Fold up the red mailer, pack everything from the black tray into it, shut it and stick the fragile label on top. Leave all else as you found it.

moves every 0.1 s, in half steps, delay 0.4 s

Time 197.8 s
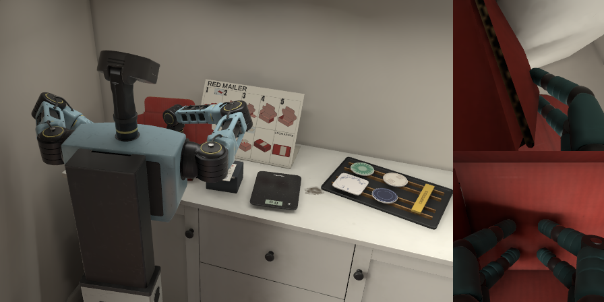C531 R451762657503600501401503513022t518479630i519518629m481517630r481482630e508684613 L417749665505547588411462525005t519507630i519487628m481503627r481512632e347687629

Le508504502
L497516505496496500500
hold
hold
hold
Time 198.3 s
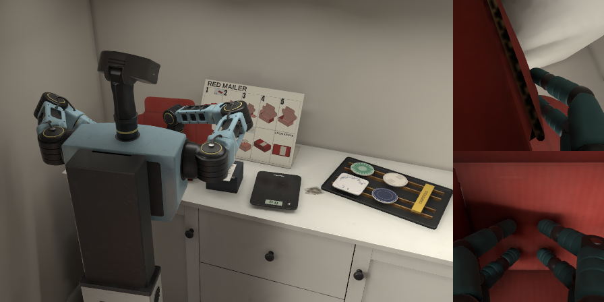C531 R451762657503600501401503512022t518479630i519518629m481517630r481482630e508684613 L417749665501548588409463521004t519507630i519487628m481502628r481511632e348687630

Lt500481490i500520489m500494501r500498499
hold
Lm500493501r500497499
Lm500493501r500496498
Lm500492501r500494498
Lm500492501r500492498
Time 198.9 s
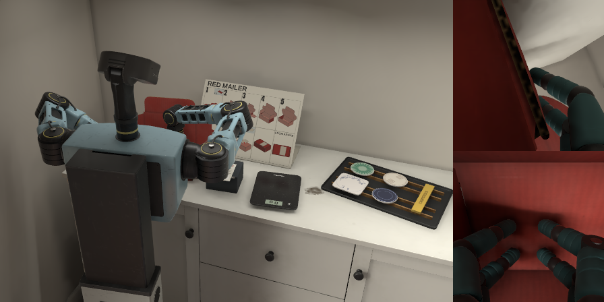C531 R451762657503600501401503512022t518479630i519518629m481517630r481482630e508684613 L416749665500548588409463520004t519507630i519487628m481500628r481510632e349687630

Lm500491502
hold
hold
L499514502
L501510503496500502500
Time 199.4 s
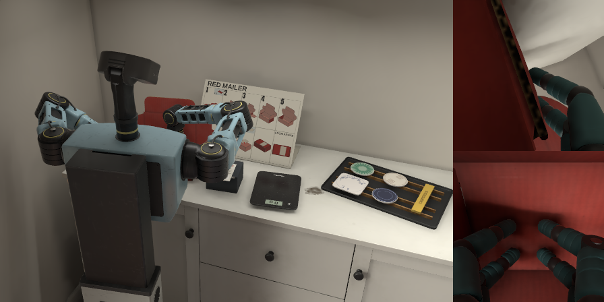C531 R451762657503600501401503512022t518479630i519518629m481517630r481482630e508684613 L416749665500548588409464520004t519507630i519486628m481489630r481510631e349687630

L501506503
L502504501
L502502501496500502500
hold
hold
hold
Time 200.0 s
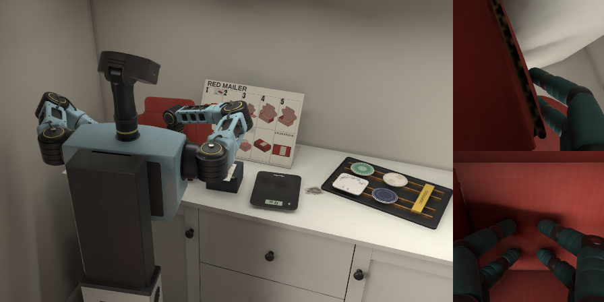C531 R451762657503600501401503512022t518479630i519518629m481517630r481482630e508684613 L416749665499548588409463520004t519506630i519486628m481484631r481509631e349687630

Lm500498500r500495497
Lr500494496
Lr500492496
Lr500489495
Lr500488494
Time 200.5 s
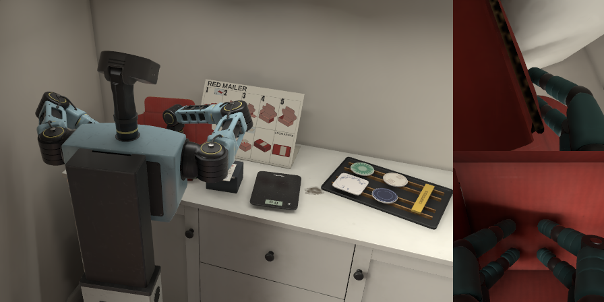C531 R451762657503600500401503512022t518479630i519517629m481517629r481482630e508684612 L416749665499549587409463520004t519506630i519486628m481484631r481509631e349687630

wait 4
L503508499
L503512499496500502500
L504516500
L503522502494500503500
L503524502493500505500
L503528502r500492498
L502530504491500504500
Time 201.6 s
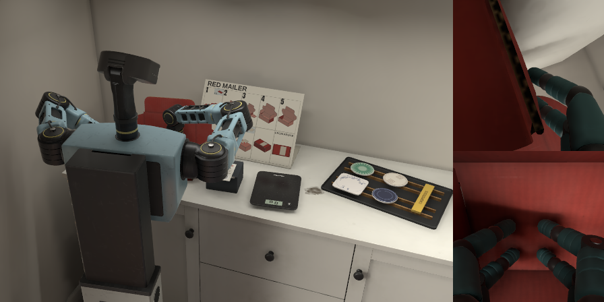C531 R451762657503600500401503512022t518479630i519517629m481517629r481482630e508684613 L416749665499549587409463520004t519506630i519485628m481482631r481509630e349687630

hold
L500532504
hold
L500532504490500501500
hold
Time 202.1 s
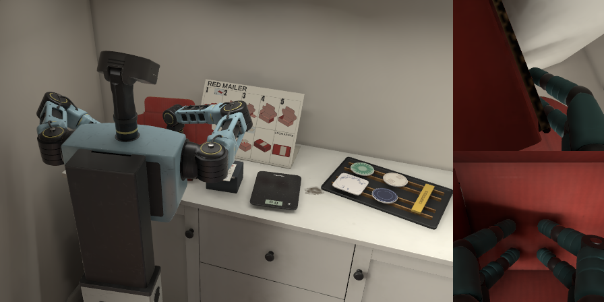C531 R451762657503600501401503512022t518479630i519517629m481517629r481482630e508684613 L417749665497550587410461519004t519507630i519486628m481482631r481510630e351687631

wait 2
L498526503494500499500
L496522502498502496500
L496518502499504495500
L496514502500504493500
L496512502
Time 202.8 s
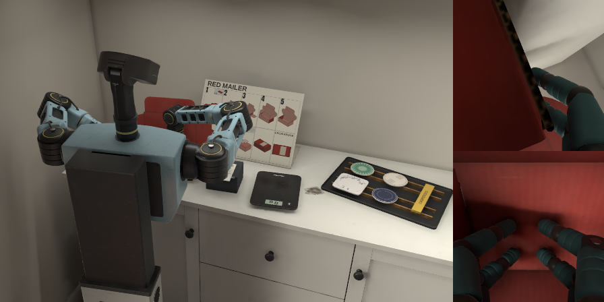C531 R451762657503600501401503513022t518479630i519518629m481517630r481482630e508684613 L417749665496550587410460519004t519507630i519487627m481482631r481511630e351687631

hold
Lr500492498
Lr500493498
hold
hold
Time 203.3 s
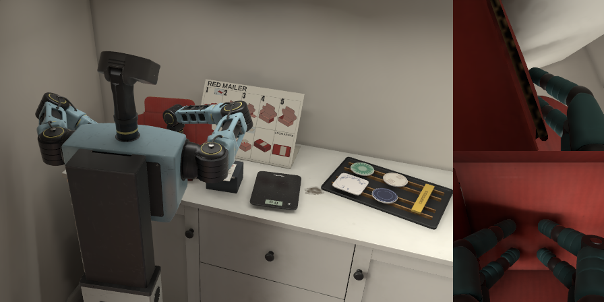C531 R451762657503600500401503512022t518479630i519518629m481517630r481482630e508684613 L416749665499548588409463520004t519506630i519486628m481482631r481510631e349688630

Lm500511496r500505499
Lm500512496
Lm500512496r500505499
Lm500510496r500505499
Lm500509496r500506499
Lr500508500
Lm500504499r500507501
hold
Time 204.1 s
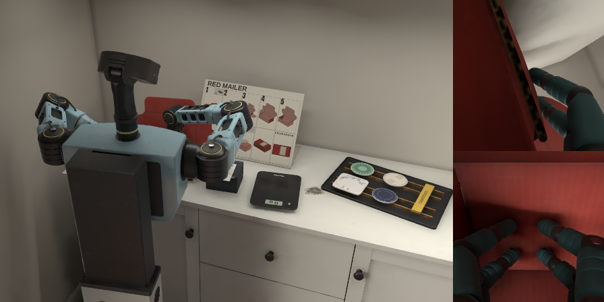C531 R451762657503600500401503512022t518479630i519518629m481517630r481482630e508684613 L416749665500548588409463520004t519506630i519486628m481491628r481513630e349688630

hold
Lm500507495r500500501
hold
hold
hold
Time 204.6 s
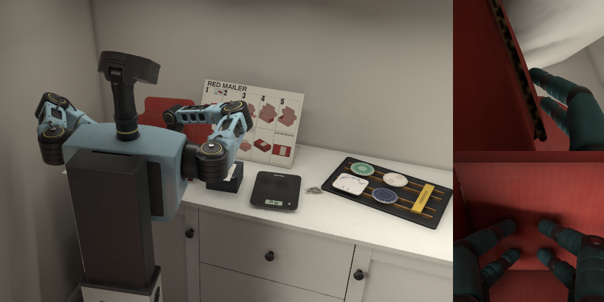C531 R451762657503600500401503512022t518479630i519518629m481517630r481482630e508684613 L416749665500548587409463520004t519506630i519486628m481501625r481522630e349688630

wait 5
L498514503497500501500
L498518503495498501500
L498522503490498501500
L498524503488496500500
L498526503488496500500
L497524505490496501500
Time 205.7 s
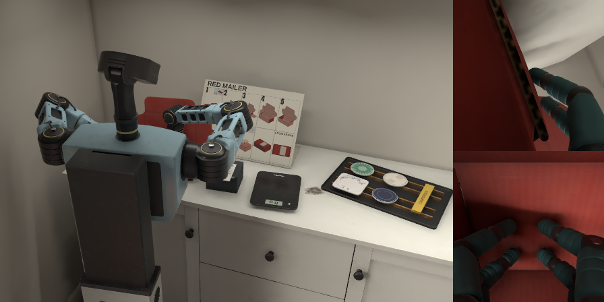C531 R451762657503600500401503512022t518479630i519518629m481517630r481482630e508684613 L416749665500549587409463520004t519507630i519487627m481501624r481522631e349688630

L495524504490498501500
hold
hold
L495522504496498500500
hold
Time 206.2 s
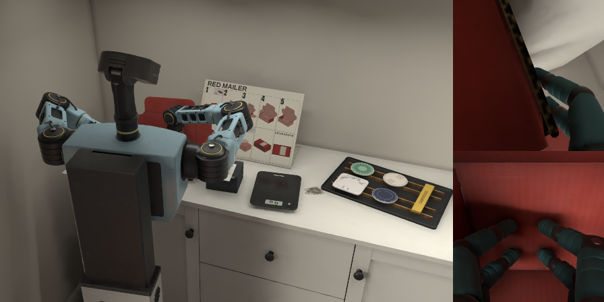C531 R451762657503600501401503512022t518480630i519518629m481518630r481482630e508684613 L417750665497553585409463520004t519508631i519489626m481503622r481522631e349688630

hold
hold
L494514503499500497500t500498499i500495504m500488508r500495499
L495508501502502497500t500494498i500500503m500492507r500490498
L496500502505500491500t500491496i500505500m500497504r500486496
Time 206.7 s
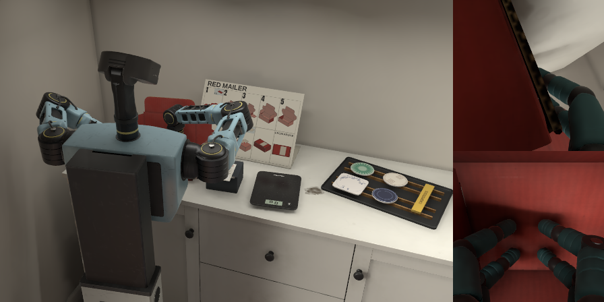C531 R451762657503600501401503512022t518480630i519518629m481518630r481482630e508684613 L417751665497554584410463520004t519509631i519489626m481503622r481522631e350687630

L499488502508500491500t500493497i500510496m500503499r500488496
L502484501507498488500i500512495m500504498
L503480502507496488500r500492497e498492499
L506482501504492489500r500495498
L506484501502492489500t499495498i500507497m500499500r500503501
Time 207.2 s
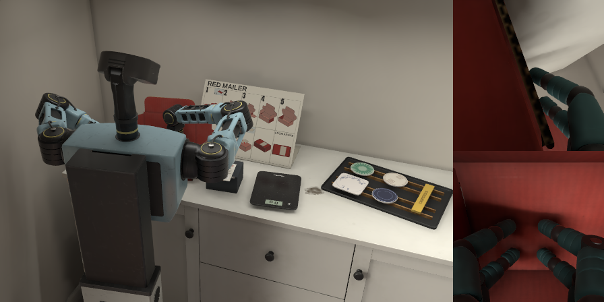C531 R451762657503600500401503512022t518479630i519518629m481517629r481482630e508684612 L416751665498554584409465520006t519507630i519485630m481496628r481519631e349688630

L506488501t499495498m500499500r500499500
L506492501500496496500t499494497i500507497m500501499r500497499
Lt499492497i500508497m500503499r500495498
Li500507497
hold
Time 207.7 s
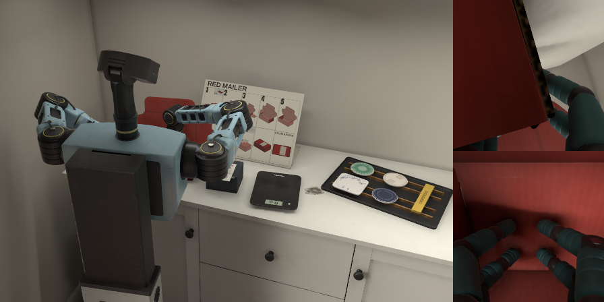C531 R451762657503600500401503512022t519479630i519517629m481517629r481482630e508684613 L416748665499551586406470516005t520509631i519487629m481498627r481513628e348687630

hold
L503502502
L502504501t499492496i500505498m500501499
Lr500498499
Lm500501500
Lt499493497i501505498r500499500
Li501505498
Li501505498
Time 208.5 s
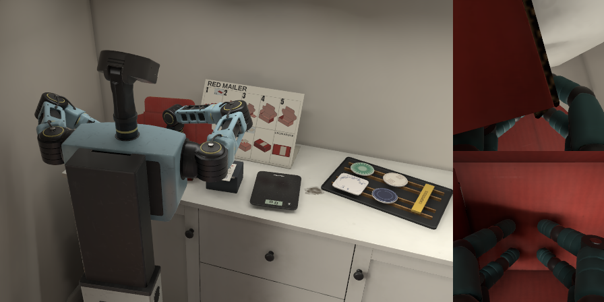C531 R450762657503600500401503512022t519479630i519517629m481517629r481481630e508684613 L417747665498551586405472514005t519509631i519489628m481498627r481512628e349687630

Li501505498
Lm500495502r500498500
hold
Lm500495502
Lm500496501r500498500
Lm500496501
Lm500496501r500498500
Lm500496501
hold
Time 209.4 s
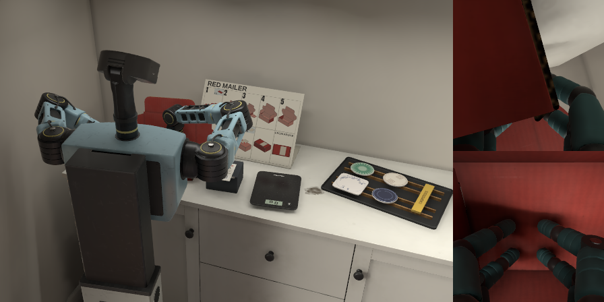C531 R450762657503600500401503512022t519479630i519517629m481517629r481481630e508684613 L417747665498551586405472514005t519510631i519489628m481493629r481510628e349687630

hold
hold
L504504500
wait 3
L506502501
hold
hold
L506502501
hold
hold
L506502501m500497501r500498501
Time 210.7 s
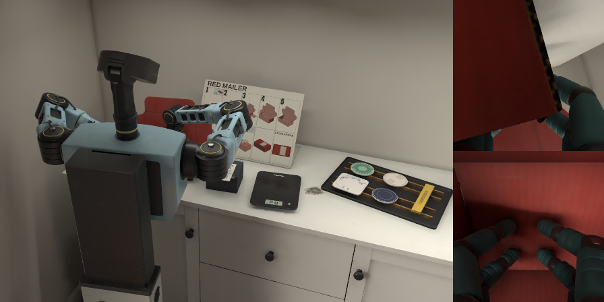C531 R450762657503600500401503512022t519479630i519517629m481517629r481481630e508684613 L417748665498551586405472514005t519510631i519489628m481488630r481508628e349688630

hold
Lt500494497r500498500
Lr500497499
L506502501r500496499
Li500503499
hold
hold
L506500501r500495498
L508500502498502496500
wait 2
L506500501t500494498r500500499
hold
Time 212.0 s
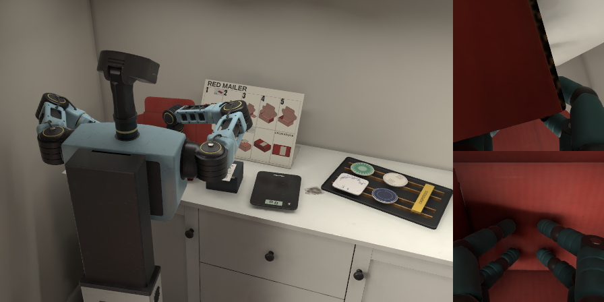C531 R450762657503600500401503512022t519479630i519517629m481517629r481481630e508684613 L417747665498550586405472514006t519511631i519490628m481485631r481505629e349688630

hold
hold
hold
L503500502500500493500
L503500502498500487500
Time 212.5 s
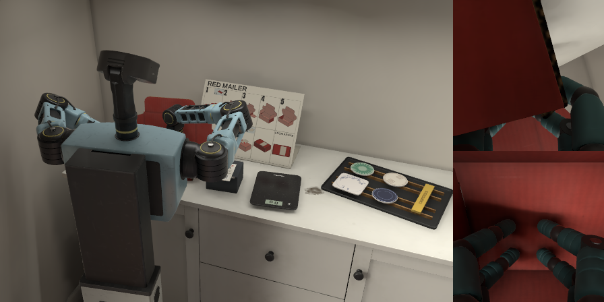C531 R450762657503600500401503512022t519479630i519517629m481517629r481481630e508684613 L417747665499551586405474515007t519513632i519490628m481485631r481502627e349688630

L501498503497500485500
L501498503497500485500
hold
L502500501500500493500
hold
hold
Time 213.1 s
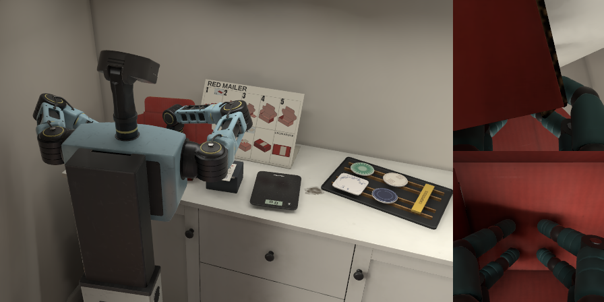C531 R450762657503600500401503512022t519479630i519517629m481517629r481481630e508684613 L417747665501551586404477515007t519513632i519490628m481485631r481502627e347688629

hold
hold
hold
L501502503
hold
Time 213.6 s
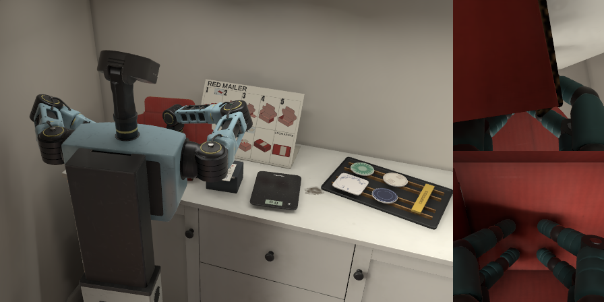C531 R450762657503600500401503512022t519479630i519517629m481517629r481481630e508684613 L417747665504552585403483515007t519513632i519490628m481485631r481502627e345688628

hold
hold
L503500502r500501501
hold
hold
L501500503
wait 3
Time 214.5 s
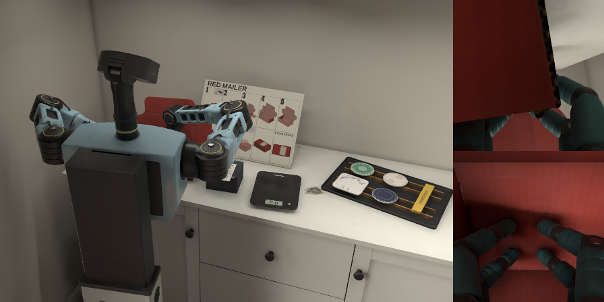C531 R450762657503600500401503512022t519479630i519517629m481517629r481481630e508684613 L417747665504552585403483515007t519512631i519489628m481485631r481503628e344688628

hold
hold
L501502503
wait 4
L502500501
L502498501
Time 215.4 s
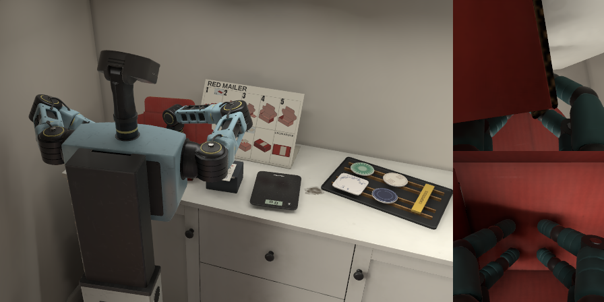C531 R450762657503600500401503512022t519479630i519517629m481517629r481481630e508684613 L417747665504552585403483515006t519512631i519489628m481485631r481503628e344688628

hold
hold
L504500500500500504500
L504500500501500510500
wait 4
L504500500499500506500
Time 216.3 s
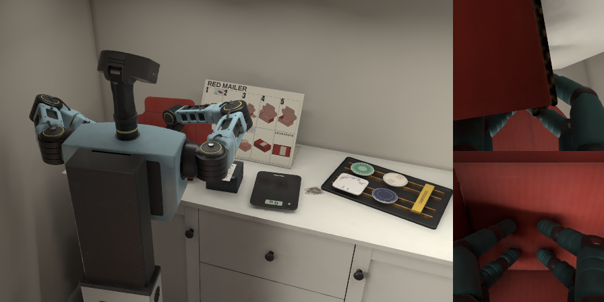C531 R450762657503600500401503512022t519479630i519517629m481517629r481481630e508684613 L417747665503552585403481515006t519512631i519489628m481485631r481503628e345688628

L504500500501500510500
hold
hold
hold
L503500499499500502500
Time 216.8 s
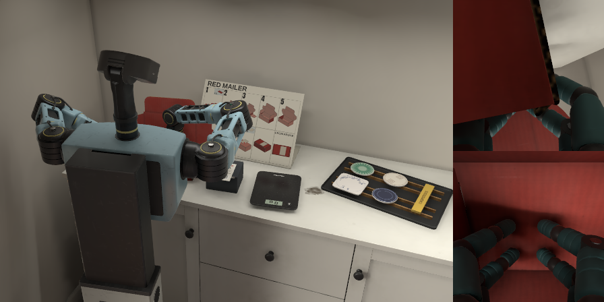C531 R450762657503600500401503512022t519479630i519517629m481517629r481481630e508684613 L417747665501551586403478515006t519512631i519489628m481485631r481503628e346688629

hold
hold
L504500500500500504500
L504502500501500510500
hold
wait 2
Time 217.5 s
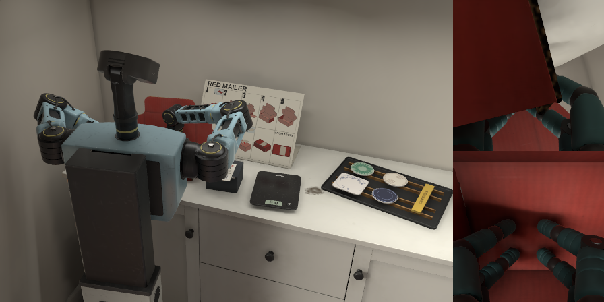C531 R450762657503600500401503512022t519479630i519517629m481517629r481481630e508684613 L417747665499551586404474514006t519512631i519489628m481485631r481503628e348688629

hold
L500500500498500496500
L497500501498500492500
hold
hold
hold
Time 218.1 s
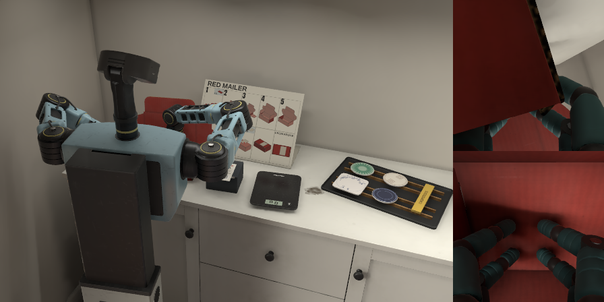C531 R450762657503600500401503512022t519479630i519517629m481517629r481481630e508684613 L417747665497550586406470514006t519512631i519489628m481485631r481503628e349688630

hold
L500502500498500499500
L499504502499500497500
L499506502
L502510501499500497500
L502512501
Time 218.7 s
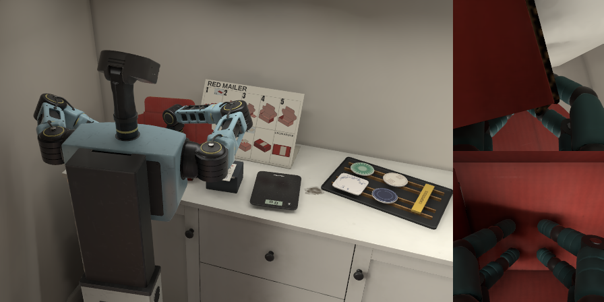C531 R450762657503600500401503512022t519479630i519517629m481517629r481481630e508684613 L417747665499551586405474514006t519511631i519489628m481485631r481503628e348688629

L502512501
L501512503
L501514503
Lt500494498
hold
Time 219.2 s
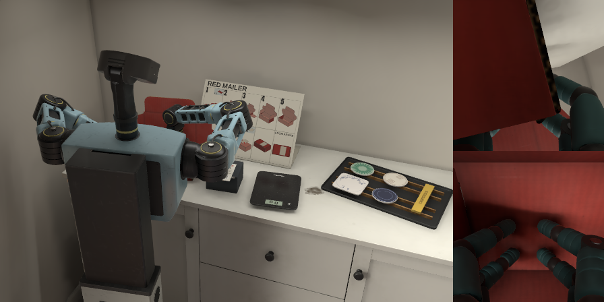C531 R450762657503600500401503512022t519479630i519517629m481517629r481481630e508684613 L417748665500551586404475514006t519511631i519490628m481485631r481503628e347689629

hold
Li500503499
hold
hold
L499514502497500498500
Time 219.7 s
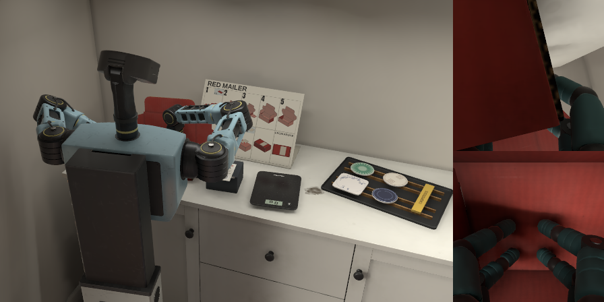C531 R450762657503600500401503512022t519479630i519517629m481517629r481482630e508684613 L417748665500550586404475514006t519511631i519490628m481485631r481502627e347689629

L499516502
L498520503498500496500e498504499
L498522503498500496500e502500501
L498524503r500501501e502502501
L498524503e500508500
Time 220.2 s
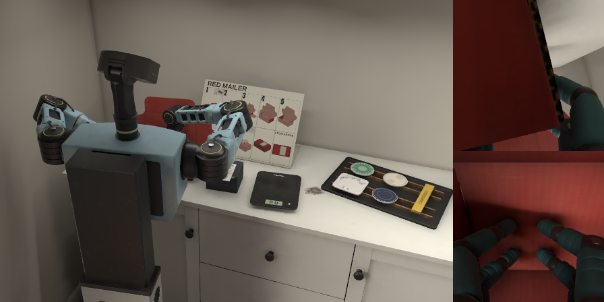C531 R451762657503600500401503512022t519479630i519517629m481517629r481482630e508684613 L417748665500550586404476514006t519511631i519490628m481485631r481502627e347689629

L498524503e498512499
L498524503e498512499
L498524503e500508500
Le500508500
hold
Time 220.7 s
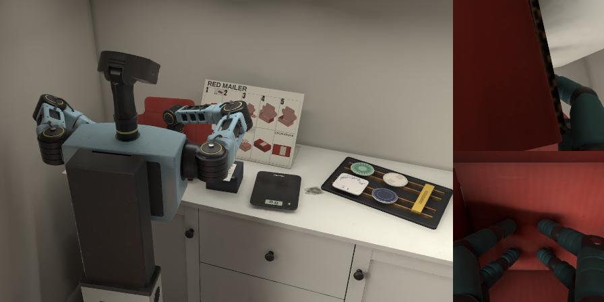C531 R451762657503600501401503512022t519479630i519518629m481517629r481482630e508684613 L417749665501550587404477515006t519512631i519490628m481485631r481499625e347689629

hold
R500526500 L498516503494500499500t500497499i500501500r500502502
R500524500 L497506505493500496500t500499500i500499500r500499500
R500520500 L495498504493500492500t500502500i500498500m500498500r500502500
R501516498 L495490504495500485500t500504500i500496500m500495500r500505501
L496486502495498481500t500511500i500489502m500492500r500516504
R501516498501502503500 L495480501496498479500t500509499i500489502m500495499r500523505
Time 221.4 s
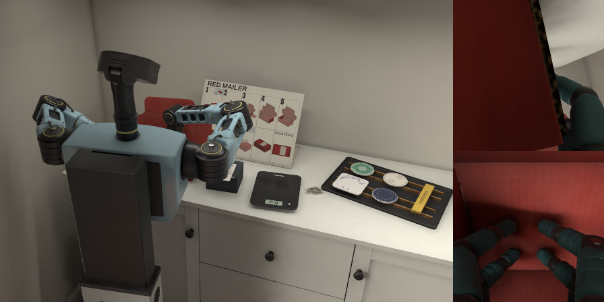C531 R451762657503600500401503512022t519479630i519518629m481517629r481482630e508684613 L417749665502550587404478515006t519512632i519490628m481485631r481499625e347689629

L495482497488498484500t500505499i500494502r500518504
L495482497479500488500m500499500r500510503e471478486
L498482496467498493500i500499501r500504502
R500516496t500498501r500496501 L498482496457498494500
R508518482500502500500 L498478492452500495500
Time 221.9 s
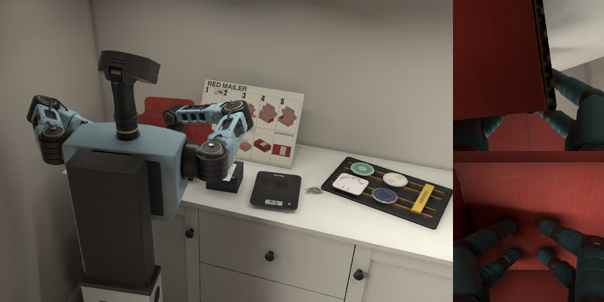C531 R451762657503600500401502513023t519479630i519518630m481518630r481482630e509684612 L416746666506553585402488515026t519522631i519480630m481478631r481515628e342689627

R516518465500504500500 L497476489449500496500
R525518445500506500500 L497474482449502496500
R531518430500508500500e550490481 L496472475449504496500
R535518423500510500500e551492479 L495470472449504496500
R535518423498510499500e547490479 L492466470449506496500
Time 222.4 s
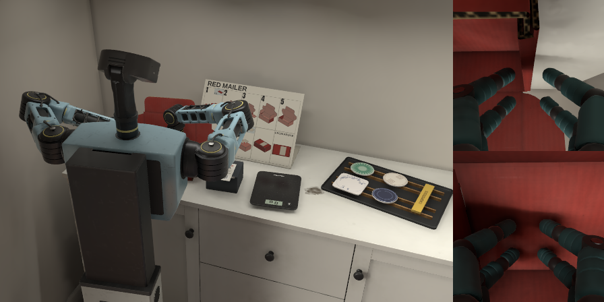C531 R451761657502600500401502514024t518480630i519520630m481519630r481481630e509683612 L415743665508571569401497515028t519522631i519478631m481477631r481521631e337683624

R532518429498508499500 L476454461452506495500
R530518436498508499500 L459442446456508493500e453482457
R523518453 L442430436461510491500e440482440
L432424430464510491500
R508518482 L437432438470510492500
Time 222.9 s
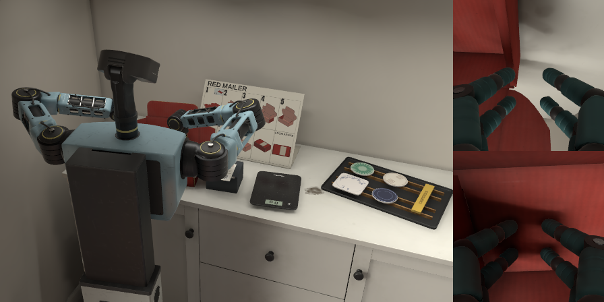C531 R455761645502600501402501519025t518481630i519522630m481522631r481480630e518681609 L413738659512590541402505518028t519522631i519478631m481477631r481522631e332679621

L448446449473508494500
L468466468
hold
hold
R506518497498500499500
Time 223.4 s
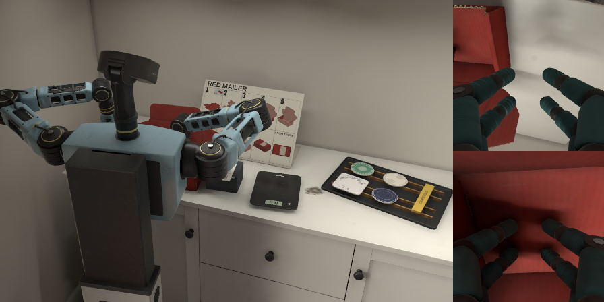C531 R458761639502600501402501522025t518481630i519522630m481522631r481480630e523679606 L402725646519597517403516521028t519522631i519478631m481477631r481522631e321676609

hold
hold
L503500499500500500500
hold
R506504497
R505482496
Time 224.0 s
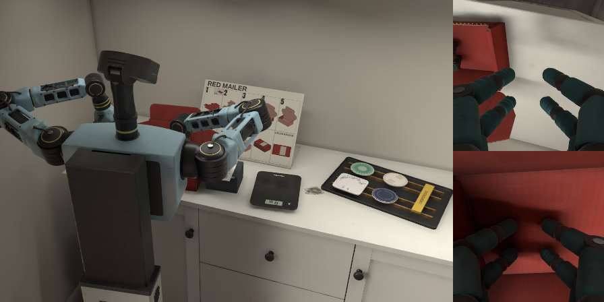C531 R458761639502600501402501522025t518480630i519521630m481522630r481480630e523679606 L399722643520597511404517522028t519522631i519478631m481477631r481522631e318676605

R504446498
R501400498e507452488
R505372496500502500500i500501500m500501500r500499500e514440480
R519368490500508500500r500499500e523440472
R543390486500518500500
R572426479500532500500
R594456474498542499500
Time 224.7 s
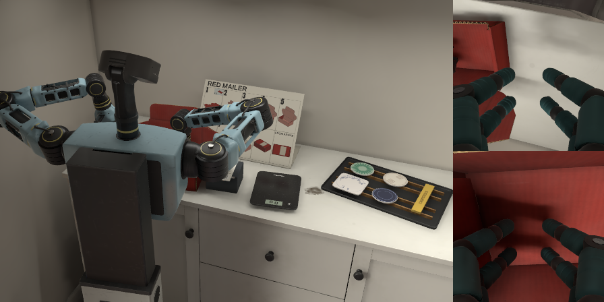C531 R458755639502600500403502522029t519478631i519522631m481522631r481478631e524676605 L399722644520597511404518522028t519522631i519478631m481477631r481522631e318676605

R609476468498548499500
R614482467498550499500e577502420
R619484467498552499500e573504413
R616484468498552499500
R616488468498552499500
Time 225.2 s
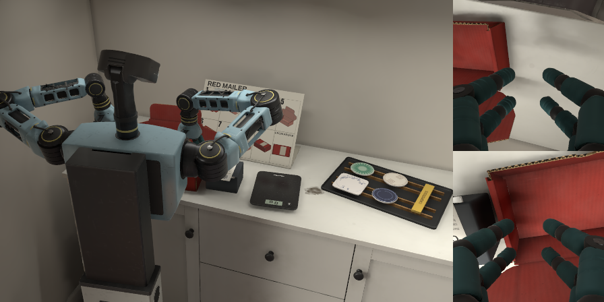C531 R465736637502600501405501533030t519477631i519523631m481523631r481477631e533668596 L399722644521597511404518522028t519522631i519478631m481477631r481522631e318676605

R613492464498552499500
R612496463498552499500
R610498458498552499500
R608500454499552497500
R608502449499552497500
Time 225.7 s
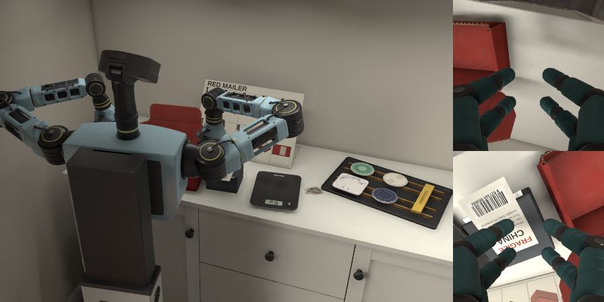C531 R489732631501600500424501565030t519477631i519523631m481523631r481477631e548669579 L399722643520597511404518522028t519522631i519478631m481477631r481522631e318676605

R610504450499552497500
R612504450498552499500
R611506451498552499500
R608506449498552499500
R606508448499552497500
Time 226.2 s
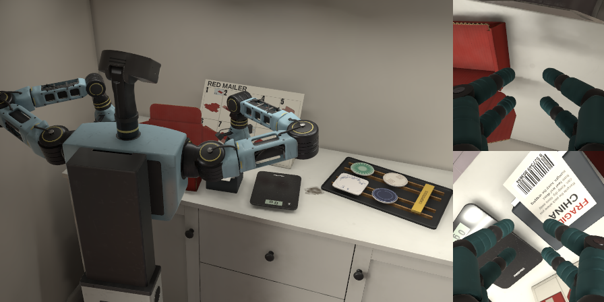C531 R511732624501600499451501587030t519477631i519523631m481523631r481477631e556677560 L399722643520597511404518522028t519522631i519478631m481477631r481522631e318676605

R605506447499552497500 L498500499
R605504447499552497500e488542433
R604504449499552497500
R604504452498552499500
R606506453498552499500
